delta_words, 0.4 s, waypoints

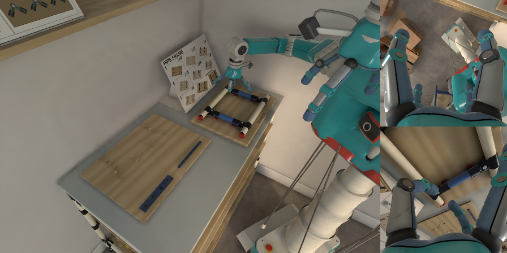R 205 640 924, 0 100 0, -37 0 -93, 27, tips 0 -20 111, 96 0 108, 0 20 111, -96 0 109. L 248 225 291, 0 100 0, -45 0 89, 126, tips 0 73 123, 73 0 123, 0 -73 123, -73 0 123. Base. Camera 1616, 0 70 72, 100 0 0

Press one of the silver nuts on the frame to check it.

done
